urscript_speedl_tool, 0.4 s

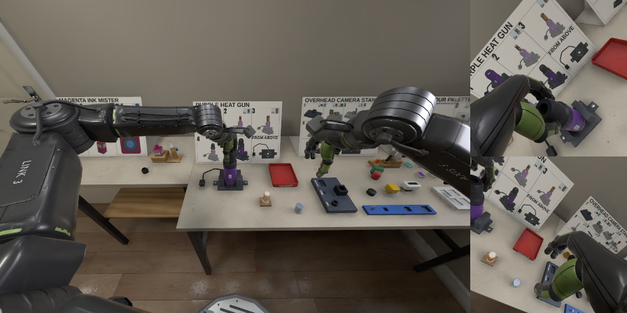R 224 302 318, 0 100 0, 2 -1 100, 56, tips 15 11 124, 23 82 125, 6 82 125, -10 40 66, -22 39 60. L -20 385 451, 1 100 0, -28 0 -96, 35, tips 14 -21 124, 24 -72 126, 6 -72 125, -10 -41 58, -21 -40 53. Base. Camera 552, 0 66 76, 100 0 0

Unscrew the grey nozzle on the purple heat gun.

speedl(in_tool([0.000, 0.000, 0.000, 0.00, 0.00, 0.00]), a=5) # right
rq_move(107) # right
set_thumb([0.000, 0.000, 0.000]) # right
set_index([0.000, 0.000, 0.000]) # right
set_middle([0.000, 0.000, 0.000]) # right
set_ring([0.000, 0.000, 0.000]) # right
set_little([0.000, 0.000, 0.000]) # right
speedl(in_tool([-0.001, -0.001, -0.001, 0.01, 0.00, -1.90]), a=5) # left
rq_move(200) # left
set_thumb([0.000, 0.000, 0.000]) # left
set_index([0.000, 0.000, 0.000]) # left
set_middle([0.000, 0.000, 0.000]) # left
set_ring([-0.001, -0.002, -0.004]) # left
set_little([-0.001, -0.002, -0.004]) # left
set_base([0.000, 0.000, 0.000])
